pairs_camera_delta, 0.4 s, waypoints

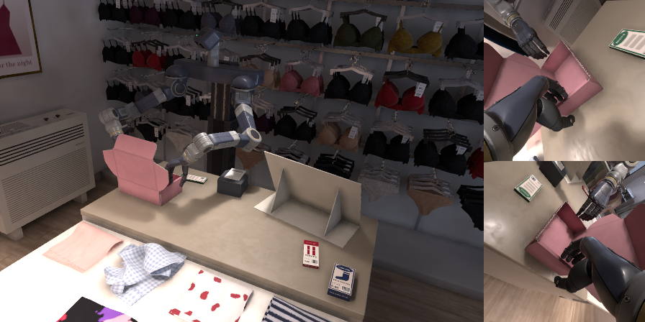R -544 15 1608, -16 96 23, 90 24 -38, 42, tips 15 18 124, 21 75 125, 4 76 126, -12 75 122, -28 77 109. L -291 92 1504, -18 95 23, 88 27 -39, 42, tips 15 -18 125, 21 -75 125, 4 -75 125, -13 -75 122, -27 -78 109. Base. Camera 820, 7 -91 -41

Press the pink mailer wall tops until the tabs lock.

R: position x=+0 y=+7 z=+1 rotation rx=+0.1 ry=+0.0 rz=+0.0 grip=-1 thumb thumb_x=+0 thumb_y=+0 thumb_z=+0 index index_x=-1 index_y=-1 index_z=+0 middle middle_x=+1 middle_y=+0 middle_z=+0 ring ring_x=+0 ring_y=+0 ring_z=+0 little little_x=+0 little_y=+0 little_z=+0 | L: position x=+1 y=+10 z=+3 rotation rx=-0.2 ry=+0.4 rz=-1.1 grip=+1 thumb thumb_x=+0 thumb_y=+0 thumb_z=+0 index index_x=+1 index_y=-2 index_z=+1 middle middle_x=+0 middle_y=+0 middle_z=+0 ring ring_x=+0 ring_y=+0 ring_z=+0 little little_x=+0 little_y=+0 little_z=+0 | base forward=+0 left=+0 turn_left=+0.0
